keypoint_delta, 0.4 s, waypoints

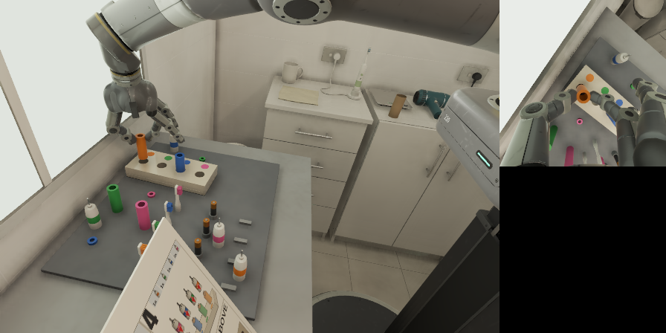R -253 396 654, -6 96 27, 92 -5 39, 18, tips 0 -21 176, 30 96 176, 0 21 177, -30 99 175. Base. Camera 523, 6 58 81, 100 -10 0

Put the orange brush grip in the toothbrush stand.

R500517499514498506486500494t500509497i500500500m500487496r500500500 B500500500
